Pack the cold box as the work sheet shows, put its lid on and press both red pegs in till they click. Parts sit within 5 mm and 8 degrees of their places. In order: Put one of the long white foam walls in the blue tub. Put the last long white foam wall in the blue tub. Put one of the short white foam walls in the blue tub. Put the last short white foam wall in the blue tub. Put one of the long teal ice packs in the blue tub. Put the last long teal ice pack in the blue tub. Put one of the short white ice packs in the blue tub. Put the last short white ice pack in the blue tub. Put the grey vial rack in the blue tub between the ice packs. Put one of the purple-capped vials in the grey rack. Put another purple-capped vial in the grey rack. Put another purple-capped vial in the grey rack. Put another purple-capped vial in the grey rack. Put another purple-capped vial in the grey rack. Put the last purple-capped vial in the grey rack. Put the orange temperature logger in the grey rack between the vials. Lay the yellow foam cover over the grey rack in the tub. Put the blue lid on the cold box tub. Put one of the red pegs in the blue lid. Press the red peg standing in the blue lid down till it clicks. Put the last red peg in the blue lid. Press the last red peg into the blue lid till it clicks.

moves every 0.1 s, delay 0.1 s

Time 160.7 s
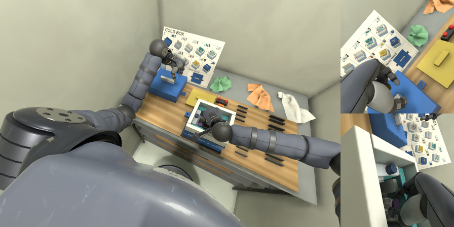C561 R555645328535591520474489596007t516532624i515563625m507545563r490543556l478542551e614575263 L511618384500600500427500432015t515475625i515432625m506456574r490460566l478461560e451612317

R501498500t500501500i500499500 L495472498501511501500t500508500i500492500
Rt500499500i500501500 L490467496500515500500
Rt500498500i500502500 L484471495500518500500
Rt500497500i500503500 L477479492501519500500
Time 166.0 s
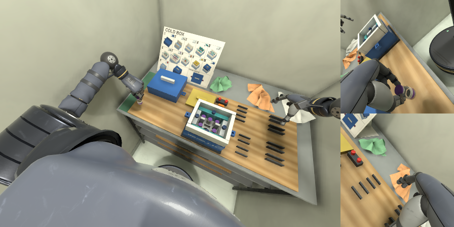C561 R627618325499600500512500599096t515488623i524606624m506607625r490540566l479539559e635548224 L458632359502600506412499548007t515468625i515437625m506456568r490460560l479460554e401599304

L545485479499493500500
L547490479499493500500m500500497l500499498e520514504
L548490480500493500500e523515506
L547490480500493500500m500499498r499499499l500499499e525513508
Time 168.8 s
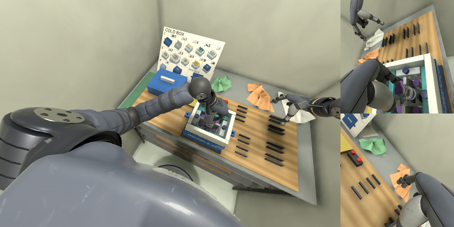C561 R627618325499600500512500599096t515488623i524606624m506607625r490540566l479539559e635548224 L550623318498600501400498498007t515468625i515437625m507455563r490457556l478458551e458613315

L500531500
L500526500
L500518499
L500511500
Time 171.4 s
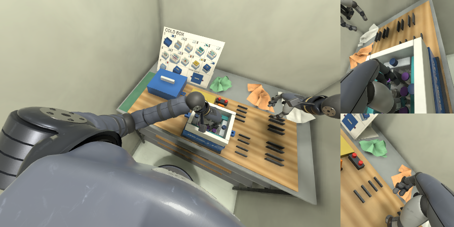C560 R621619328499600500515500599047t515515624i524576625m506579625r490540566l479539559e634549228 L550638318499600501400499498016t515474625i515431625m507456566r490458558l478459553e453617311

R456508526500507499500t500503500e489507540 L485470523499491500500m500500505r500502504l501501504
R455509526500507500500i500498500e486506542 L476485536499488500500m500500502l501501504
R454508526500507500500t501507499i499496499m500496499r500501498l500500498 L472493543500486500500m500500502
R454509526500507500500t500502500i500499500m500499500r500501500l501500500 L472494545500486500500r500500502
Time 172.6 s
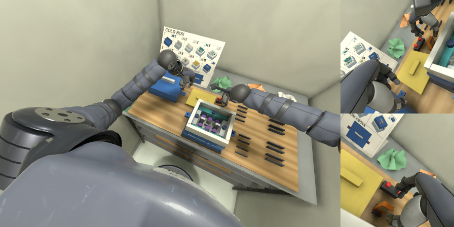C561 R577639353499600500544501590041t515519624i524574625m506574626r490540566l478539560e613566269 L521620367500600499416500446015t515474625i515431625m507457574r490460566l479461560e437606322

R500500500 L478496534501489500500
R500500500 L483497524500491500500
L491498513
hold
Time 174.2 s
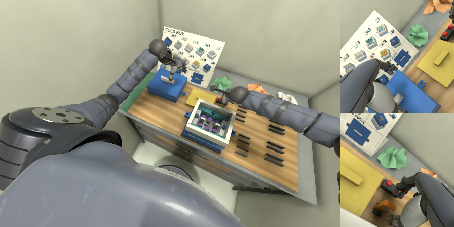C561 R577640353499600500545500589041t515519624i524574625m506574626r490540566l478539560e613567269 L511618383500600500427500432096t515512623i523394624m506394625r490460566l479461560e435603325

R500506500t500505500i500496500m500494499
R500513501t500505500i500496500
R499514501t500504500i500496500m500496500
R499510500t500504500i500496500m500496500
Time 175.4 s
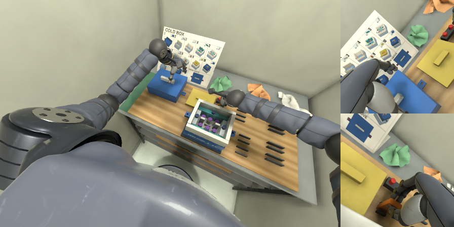C561 R577646354499600500545500589013t516532624i524561625m506559625r490540566l478539560e611570270 L511618383500600500427500432096t515512623i524394624m506394625r490460566l479461560e435603325

Rt499499500i500495500m500501500
Rt500505498i499499499m500498499r500500499l501500499
R500499500t501512496i499497498m499495497r500500497l501500497
R500489499t502519494i498495498m499492497e503490501
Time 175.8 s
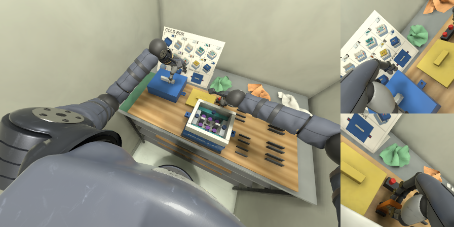C561 R577646354499600500545500589011t515533624i524558625m507559625r490540566l479539559e611570270 L511618383500600500427500432096t515512623i524394624m506394625r490460566l479461560e435603325

R501475499i499493498m499492497r500500497l501500497
R501461500t502515495r500500497l501500497
R500452501499500499500i499491497m500492496r500500497
R498448498r500500497l500500498e507470500
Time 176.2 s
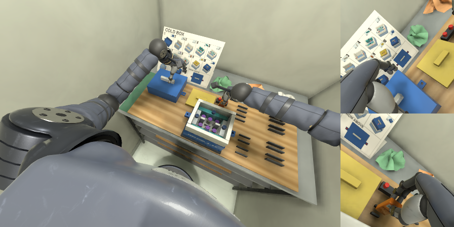C561 R577633354500600500545500589009t516535624i524559625m506558625r490540562l479539555e613564269 L511618383500600500427500432096t515512623i524394624m506394625r490460566l479461560e435603325

R494448493498500500500t501515495r500500497l500500498e507469499 Le503502498
R487453484498500500500e506475497
R479462475r500501498l500501498e504479498
R473477467498500500500 Le500501500
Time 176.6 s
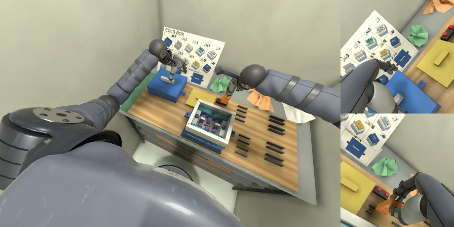C561 R573612349500600499545501589009t516535624i524559625m507558625r490540559l479539553e616552268 L511618383500600499427500432096t515512623i524394624m506394625r490460566l479461560e436603324

R468493460
R466504459r500501499l500501499
R467511459498500499500
R475516469
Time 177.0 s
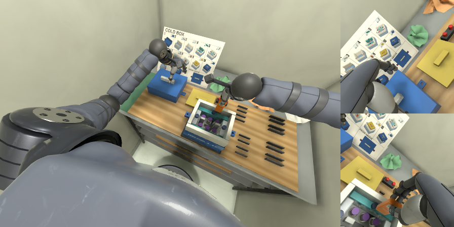C561 R559610332501600497545502589009t516535624i524559625m507558625r490541557l478541552e617549268 L511618384500600500427500432096t515512623i524394624m506393625r490460566l479461560e436604324

R485520481r499501499l500501499
R492516490
hold
hold
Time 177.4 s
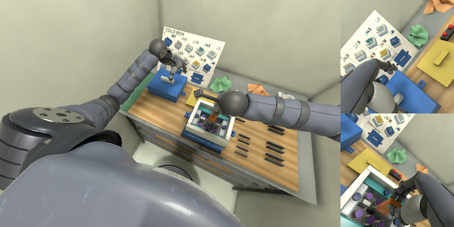C561 R553616324501600496545503589009t516535624i524559625m507558625r490542556l478542551e614555270 L511618383500600499427500432096t515512623i524394624m506393625r490460566l479461560e436604324

hold
R499511501499499499500
R499523502498499497500
R498529502498499496500e490512508
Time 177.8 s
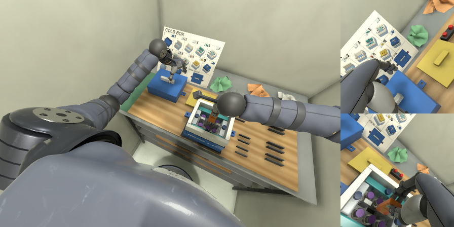C561 R553619325503600495544504590009t516535624i524559625m507558625r490542556l478542551e614556271 L511618384500600500427500432096t515512623i524394624m506393625r490460566l479461560e436603325

R498529501499499496500e489512508
R498528500499498496500e489513507
R497525500499498496500e491512506
R498516502
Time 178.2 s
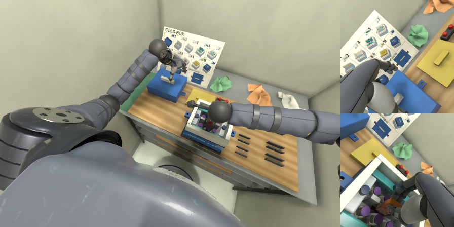C561 R552632325509599492542503591009t516535624i524559625m507558625r490542556l478542551e610561274 L511618383500600500427500432096t515512623i524394624m506393625r490460566l479461560e436603324

R498509502
R499505501501500501500
R500504499502500501500
R501503497503501501500
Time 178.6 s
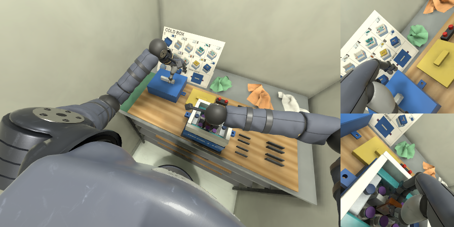C561 R552636326510599493542502591009t516535624i524559625m507558625r490542556l478542551e608564275 L511618383500600500427500432096t515512623i524394624m506393625r490460566l479461560e436603324

R501502497504501502500
R502501497504500502500
R502501497503500502500
R501503497503500502500
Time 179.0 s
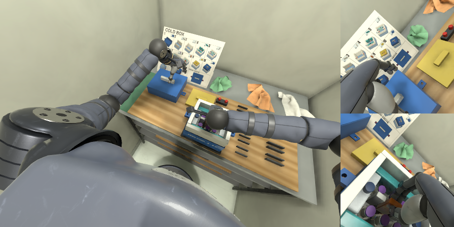C561 R552637325507600499543498590009t516535624i524559625m507558625r490542556l478542551e609566273 L511618383500600500427500432096t515512623i524394624m506393625r490460566l479461560e436603324

R501505497503500501500
R501506496504500501500
R500506496503500501500
R500504497502500501500
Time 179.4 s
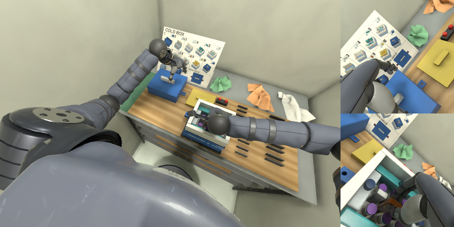C561 R552639323505600504543495590009t516535624i524559625m507558625r490542556l478542551e611568270 L511618383500600500427500432096t515512623i524394624m506393625r490460566l479461560e436603324

hold
hold
hold
R500499500t500507498i499496499m500496499 Lt500492501i500513501m500509500
Rt501500500i500499500m500499500 L502501499t500488501i500517501m500512500
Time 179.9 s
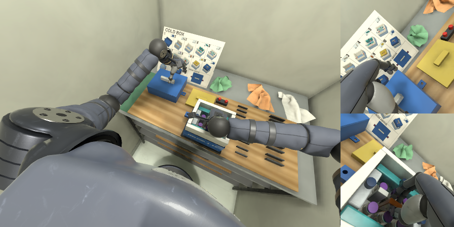C561 R552640323504600505543494590009t516535624i524559625m507558625r490542556l478542551e612569270 L511618383500600500427500432096t515512623i523395624m506394625r490460566l479461560e436603324

Rt500499500i500502500m500502500 L510506497501497500500t500486501i500514501m500512500
Rt500498500i500503500m500503500 L521512495500495500500t500487500i500513500m500512500
R501499501t500497500i500504500m500504500 L532519493500494500500t500487500i500512500m500512500
R501497501t500494500i500506500m500506500r500499502l500499501 L539523492500492500500t500488500i500505500m500512500
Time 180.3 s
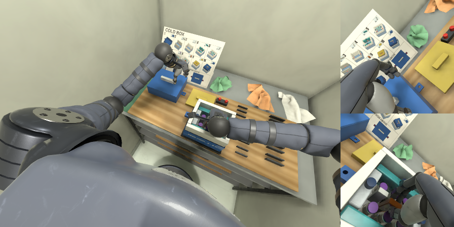C561 R553640323505600505543494590014t516532624i524561625m507561625r490542556l478542551e612569270 L517622382500600500430500428067t515495624i523416625m506410625r490460566l479461560e439605324

R501485501t500495500r500497503l501497503e502489502 L541525490500491500500t500495500i500504500m500505500
R503473500r500499506l501498505e506480501 L541526490501491500500t500497500m500505500
R516469500499498500500m500502500r500500504e517476489 L541526491501492500500i500502500m500501500
R533472500499495500500r500499503l500500502e528475473 L541525491500492500500t500494500i500503500m500504500r500500498l500500499
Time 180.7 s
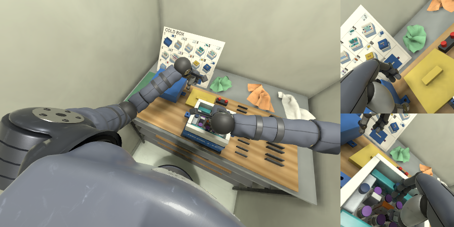C561 R556630323505600504542494591025t516527624i524567625m507566625r490540561l479539555e615561268 L538635377500600499442500419051t515487624i523421625m506420625r490460566l479461560e458610319

R546480501499493501500r500500502l500500503e532476461 L540527491501491500500t500499500i500501500m500501500r500501500l501500500e529498497
R552489501499493502500r500500502e531479456 L535529492501491500500t500493499i500503499m500504499r500500499l500500499e524497498
R554493501499494501500r500500502l500500503e526483455 L523528495501493500500t500501500i500499500m500501500r500500501l500500501
R553494501499494501500r500500502e521486456 L512524497500494500500
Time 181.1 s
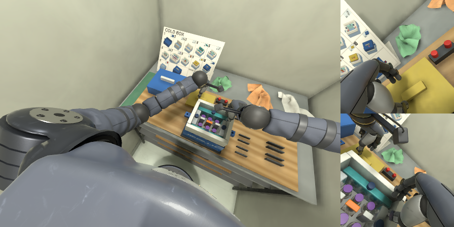C561 R574624324503600503534496594025t515527624i524567625m507567625r490540564l478539558e625554255 L551646375500600500451500413044t515482624i523424625m506423625r490460565l479461559e466610318

R552493501499493501500r500500502l501500501e516487459 L503514499
R552494501499493501500e512487464 Lm500499500
R553494502499494501500e509487470 L499500500
R555493502499494501500e506488474 Le499501500
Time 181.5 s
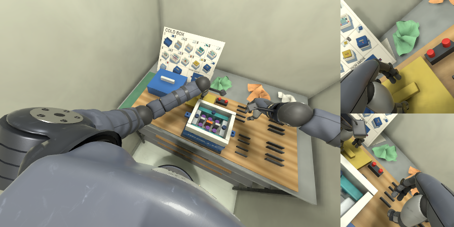C561 R598622324501600502524498597025t515527624i524567625m507567625r490540566l479539559e633548237 L553651374500600500455499411047t515484624i523422625m506422625r490460566l478461560e471611316

R555493502499493500500e504490478
R552494502499493500500e502491485
R543495502499495500500 L500500500
R532496502500496500500
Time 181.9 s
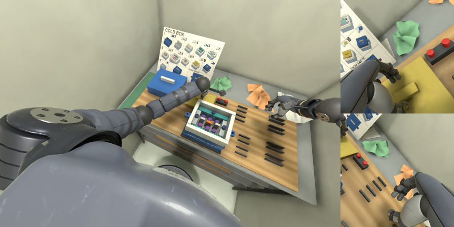C561 R621619325500600500515500599025t515527624i524567625m507567625r490540566l479539559e635543228 L553651374500600500455500411048t515484624i523422625m506421625r490460566l478461560e470611316

R517497501
R505499500
hold
hold
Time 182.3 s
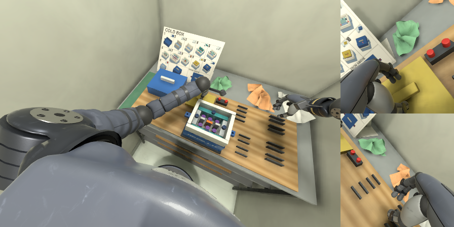C561 R627618325500600500512500599025t515527624i524567625m507567625r490540566l479539559e635542226 L553651374500600500455499411048t515484624i523422625m506421625r490460566l478461560e470611316

hold
R500500500 L499509500t500496500i500504500m500504500
L498516499t500495500i500505500m500505500
L498515499t500495500i500505500m500505500
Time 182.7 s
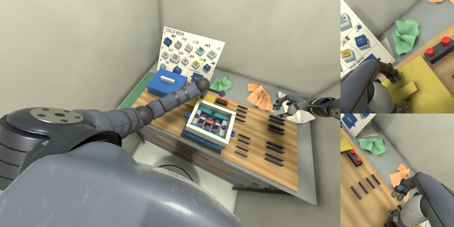C561 R627618325500600500512500599025t515527624i524567625m507567625r490540566l479539559e635542226 L553653374499600500455499411044t515483624i523424625m506423625r490460566l478461560e470611316

L499509500t500496500i500505500m500505500
L499505500t500496500i500505500m500505500
Lt500496500i500505500m500505500
Lt500496500i500505500m500505500
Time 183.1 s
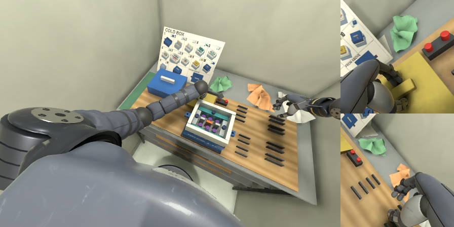C561 R627618325500600500512500599025t515527624i524567625m507567625r490540566l479539559e635542226 L553657374500600500455500411032t515477624i523430625m506430625r490460566l478461560e470612315

Lt500496500i500505500m500505500
Lt500495500i500505500m500505500
R500500500 Lt500495500i500505500m500505500
Lt500495500i500505500m500505500
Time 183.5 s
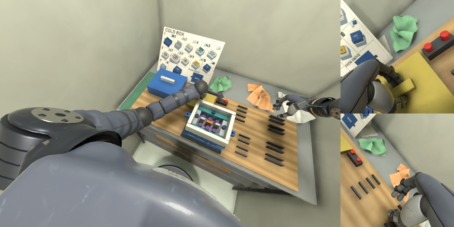C561 R627618325500600500512500599025t515527624i524567625m507567625r490540566l479539559e635542226 L552657374500600500455500411022t515473625i524436626m506436626r490460566l478461560e470612315

Lt500496499i500502499m500501499
L499498499t501490497i499504498m500504498r500500498l500500498
L499486500t501483495i499507498m500506497r500500497l501500497
L500470501500500499500t501482495i499508498m500508497
L500455501i499510497m500509496r500500497l501499497
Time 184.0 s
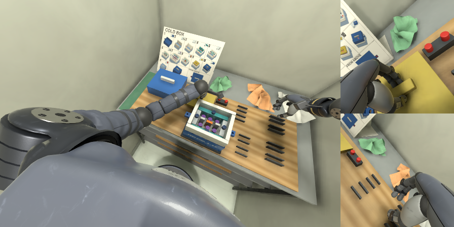C561 R627618325500600500512500599025t515527624i524567625m507567625r490540566l479539559e635542226 L552654374500600500455499411020t515471624i524437625m506437625r490460564l479461558e470612315

L500447501r500500497e500485520
L500443501499500500500l501500498e499479526
L499445498m499509497r500500497l500500498e501479522
L500456484498500500500e498483517
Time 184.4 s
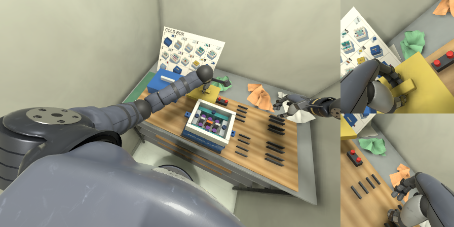C561 R627618325500600500512500599025t515527624i524567625m507567625r490540566l479539559e635542226 L552632374501600500455500411019t515471624i524437625m507437625r490460561l479460555e469606322

L501469468t502483495r500499497l500500498e494487514
L502483455499500500500e494496506
L502494447499500500500r500499498l500499498e498504497
L501500443498500500500e499505496
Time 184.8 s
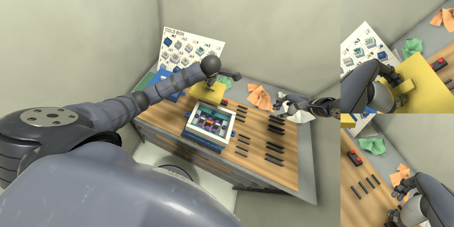C561 R627618325500600500512500599025t515527624i524567625m507567625r490540566l479539559e635542226 L553618362501600498455499411019t515471624i524437625m506437625r490459558l479460553e468601327

L501500442e501504496
L501500444498500500500r499499499l500499499e503499500
L502501446e506492505
L502501455e507488509
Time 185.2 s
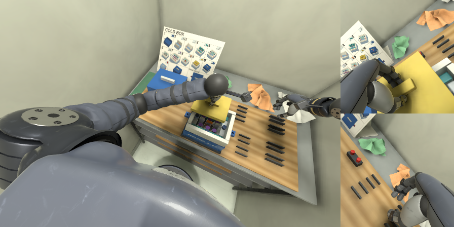C561 R627618325500600500512500599025t515527624i524567625m507567625r490540566l479539559e635542226 L553618337502600497455498411019t515471624i524437625m506437625r490459557l478459551e468602326

L501500466499500500500r500498499e508488509
L501500482e505492506
hold
L500500499
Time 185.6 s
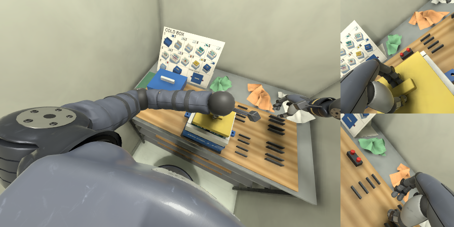C561 R627618325500600500512500599025t515527624i524567625m507567625r490540566l479539559e635543226 L553618322502600496455497411019t515471624i524437625m506437625r490457556l478459551e470598330

hold
L500501500499500500500
L499508501497500499500
L499513503496500499500
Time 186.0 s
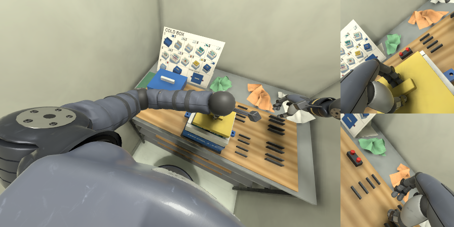C561 R627618325500600500512500599025t515527624i524567625m507567625r490540566l479539559e635543226 L553619322502600495455496411019t515471624i524437625m506437625r490457556l478459551e470598329

L498511505497500499500
L498506506
L498504504
L499503502501500500500
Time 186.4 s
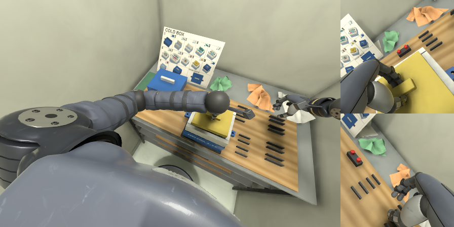C561 R627618325500600500512500599025t515527624i524567625m507567625r490540566l479539559e635543226 L553623324503600491455493411019t515471624i524437625m506437625r490457556l478459551e467600329

L500503501502500501500
L500503499503500501500
L500503498504500501500
L500503498504500501500
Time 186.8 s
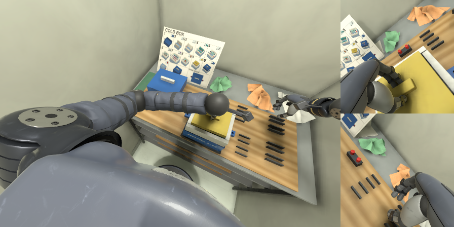C561 R627618325500600500512500599025t515527624i524567625m507567625r490540566l479539559e635543226 L552625324501600495455496411019t515471624i524437625m506437625r490457556l478459551e467600328

L501504498503500501500
L501505498502500501500
L501508498
L500509498
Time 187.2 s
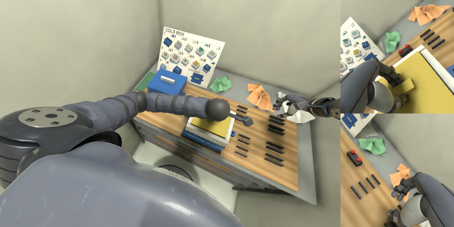C561 R627618325500600500512500599025t515527624i524567625m507567625r490540566l479539559e635543226 L553627324500600499455499411019t515471624i524437625m506437625r490457556l478459551e468601328

L500506499
hold
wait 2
L500499500t501491498i499505499m500504499
L500498500t501500500i500501500m500501500
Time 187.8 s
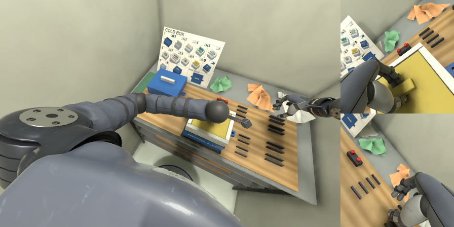C561 R627618325500600500512500599025t515527624i524567625m507567625r490540566l479539559e635543226 L553629323500600498455499411019t515471624i524437625m506437625r490457556l478459551e467602327

Lt500502500i500499500m500499500
L499497500t500502500i500497500m500497500
L498487503t500503500i500496500m500496500
L495478509t500507500i500492500m500491500r500501502l500501501
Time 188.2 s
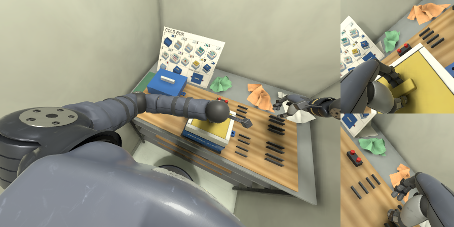C561 R627618325500600500512500599025t515527624i524567625m507567625r490540566l479539559e635543226 L553628323500600498455499411024t516474625i524436626m506436626r490457556l478459551e468601327

L485484522t500508500i500490500m500490500r500504504l501503503e484489514
L475496535501500500500r500501505l501502505e467489515
L470502542r500501503
L469504542r500499505l500500502
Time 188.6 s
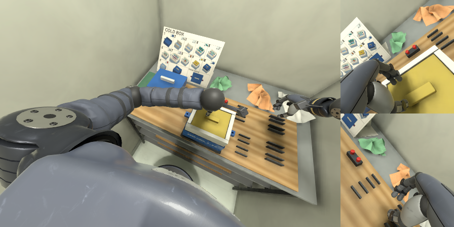C560 R627618325500600500512500599025t515527624i524567625m507567625r490540566l479539559e634542226 L547622333500600499455500411041t515481625i524426626m506425626r490459559l479461554e460597333

L469506541l500499503
L470507541l500500504
L471507542r500500502l500500503
L470507543e468487502
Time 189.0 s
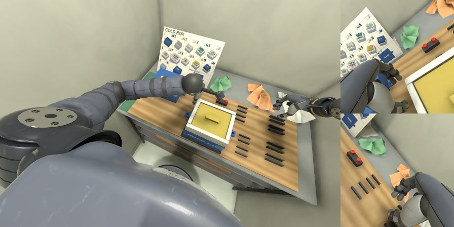C561 R627618325500600500512500599025t515527624i524567625m507567625r490540566l479539559e635542226 L532625354500600499455499411043t515482625i524424626m506424626r490459564l478461559e439593335

L470507542500499500500r500501501e470486501
L470506541r500501501
L470506540
L470505541
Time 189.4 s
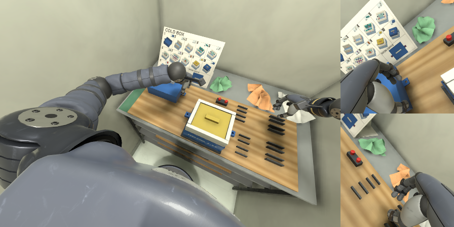C561 R627618325500600500512500599025t515527624i524567625m507567625r490540566l479539559e635543226 L521628370500600499456499410043t515482625i524424626m506424626r490459566l478461559e430588335

L470505541
L470507542
L471510542501499500500
L473511540
